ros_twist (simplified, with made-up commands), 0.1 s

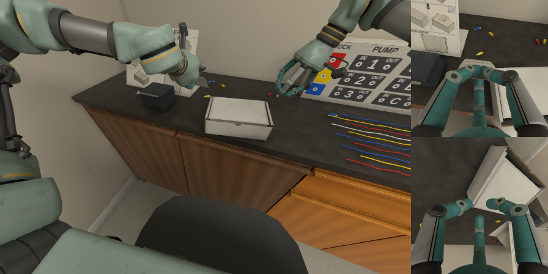R 597 -148 148, -1 34 -94, -5 94 34, 29, tips 0 -23 147, 19 11 146, -19 11 146. L 572 161 181, 85 -3 -53, 26 -85 46, 0, tips 0 7 146, 6 -1 147, -5 -4 145. Base. Head 13 46. Camera 105 18 378, 68 15 -72, 22 -98 0

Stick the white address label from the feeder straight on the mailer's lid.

right_twist: {linear: {x: 0.000, y: -0.003, z: 0.000}, angular: {x: 0.00, y: 0.00, z: 0.00}}
right_gripper: {position: 0.029}
right_thumb: {thumb_x: 0.000, thumb_y: 0.000, thumb_z: 0.000}
right_index: {index_x: 0.000, index_y: 0.000, index_z: 0.000}
right_middle: {middle_x: 0.000, middle_y: 0.000, middle_z: 0.000}
left_twist: {linear: {x: -0.022, y: -0.233, z: -0.008}, angular: {x: -0.06, y: -0.01, z: 0.12}}
left_gripper: {position: 0.025}
left_thumb: {thumb_x: 0.000, thumb_y: 0.000, thumb_z: 0.000}
left_index: {index_x: 0.000, index_y: 0.000, index_z: 0.000}
left_middle: {middle_x: 0.000, middle_y: 0.000, middle_z: 0.000}
cmd_vel: {linear: {x: 0.000, y: 0.000}, angular: {z: 0.00}}
head: {pan: 0.00, tilt: 0.00}
